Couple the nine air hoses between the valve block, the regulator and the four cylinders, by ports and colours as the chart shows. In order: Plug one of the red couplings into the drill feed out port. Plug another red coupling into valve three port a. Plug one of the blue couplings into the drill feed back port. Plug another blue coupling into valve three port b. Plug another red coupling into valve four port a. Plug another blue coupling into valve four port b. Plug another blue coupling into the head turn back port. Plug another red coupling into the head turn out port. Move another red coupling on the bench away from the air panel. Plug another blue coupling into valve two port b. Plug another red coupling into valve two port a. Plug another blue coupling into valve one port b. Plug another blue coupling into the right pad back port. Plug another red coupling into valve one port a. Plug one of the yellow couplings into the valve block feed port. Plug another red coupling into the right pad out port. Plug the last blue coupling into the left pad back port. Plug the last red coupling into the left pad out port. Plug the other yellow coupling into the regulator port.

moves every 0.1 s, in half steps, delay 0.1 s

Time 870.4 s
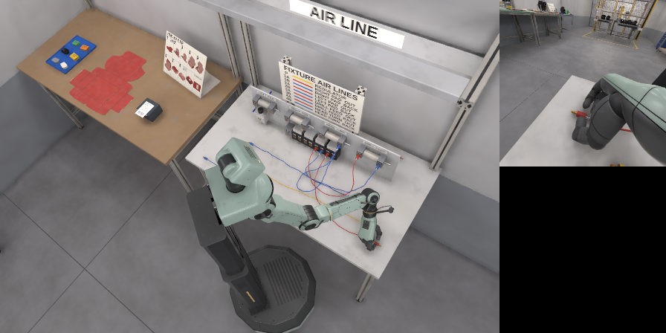C559 R582978401537590475442501418012t522534629i523578630m508553590r487548580e497909414

R498508498
hold
hold
hold
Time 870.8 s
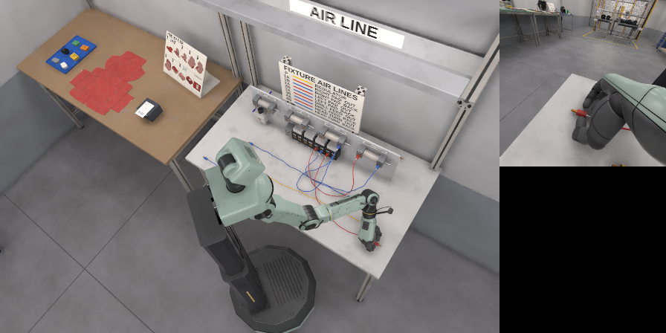C559 R582979401537590475442501418012t522534629i523578630m508553590r487548580e496909414

hold
R500504500
hold
R502504500
hold
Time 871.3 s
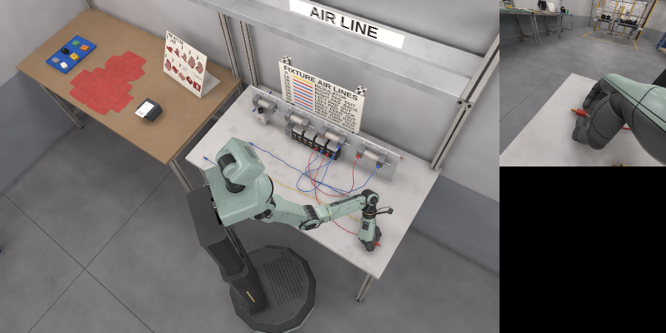C559 R582980401537590475442501418012t522534629i523578630m508553590r487548580e497909414

R500502500
R500502500
R498504500
hold
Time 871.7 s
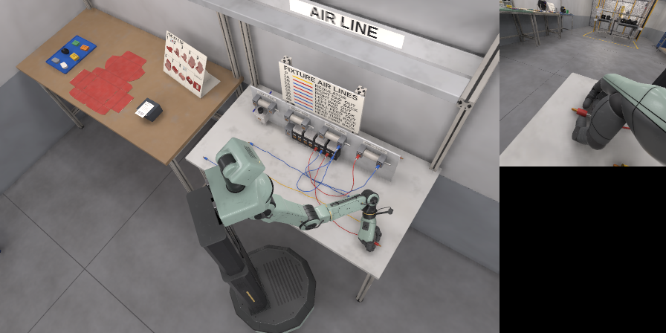C559 R582980401537590475442501418012t522534629i523578630m508553590r487548580e497909414

R500502500
R500504500
Rt499500500
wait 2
Rt499503500i500497500
Rt499504500i500496500
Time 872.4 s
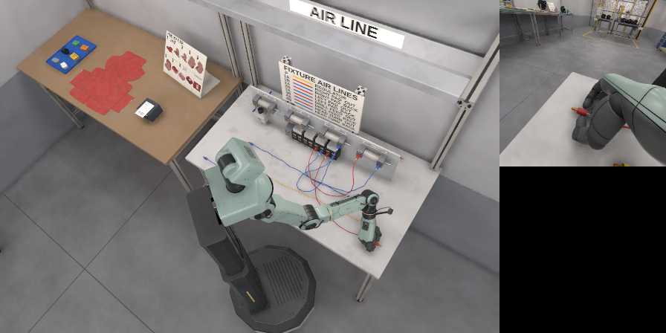C559 R582980401537590475442501418011t523535628i523577630m508553590r487548580e497909414

Ri500496500
Rt500503500i501495500
hold
Ri501495500
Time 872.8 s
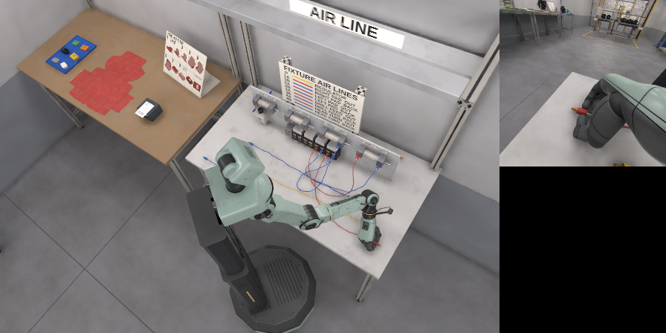C559 R582981401537590475442501418004t523539628i524572630m508553590r487548580e497909414

Rt499502500i500496500
Ri500495500
Rt500499500i500499500
Rt500501499i500498498m500500497r500501497
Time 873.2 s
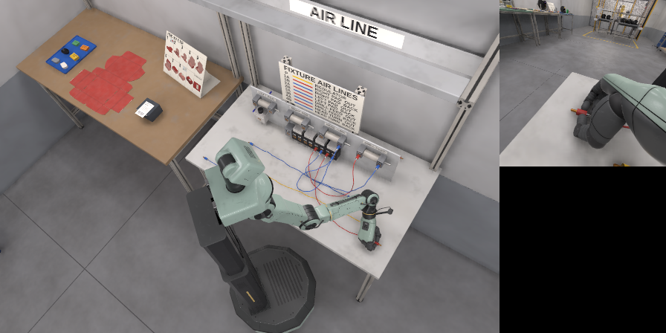C559 R582980401537590475442501418002t522540628i524569631m508553590r487548580e497909414

Rt500502499m500500496r500500496
Rt500504499i501496499
Rm500500496r500500497
Rm500500496r500500497
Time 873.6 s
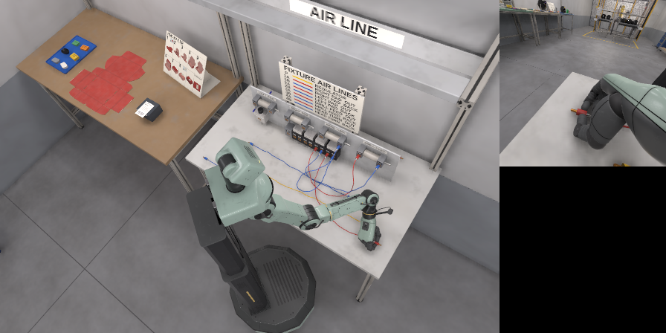C559 R582981401537590475442501418001t523540628i525568630m508553585r487548575e497909414

Ri500497499m500500496r500500497
Rm500500496r500501497
Rm500500496r500501497
R500500500t500506498i501495497r500501498
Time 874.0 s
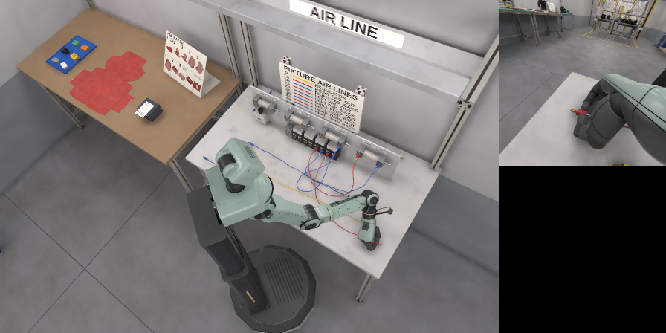C559 R582981401537590475442501418001t523540628i525568630m508553580r487549571e497909414

R500496500t501510496i502491495r500501498
R500490500m500501499r500501498
R500486500t501506498i501495498m500501498r500501498
R500486500t500504498i500496498r500501498
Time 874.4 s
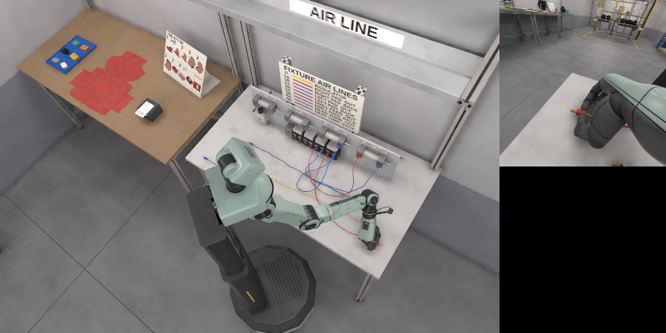C559 R582979401537590475442501418001t522541628i525567630m508554577r487550569e496909414

R500486500
R500484500t501504498m500500499
R500484500
R500488498
